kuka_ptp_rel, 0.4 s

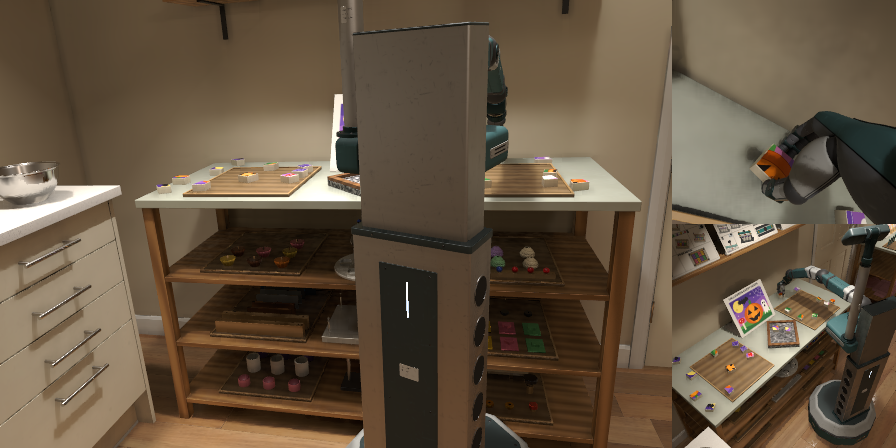R joints -12 76 42 33 6, 799 171 38, -14 4 -99, 98 12 -13, 38, tips 15 19 124, 21 72 126, 4 72 125. Torso joints 718. Base. Camera -1020 -471 402, 76 57 -31, 58 -81 -6

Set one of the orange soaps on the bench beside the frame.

PTP_REL {A1 -0.57, A2 -6.97, A3 8.21, A4 -0.07, A5 -3.86}
GRIP(23.2)
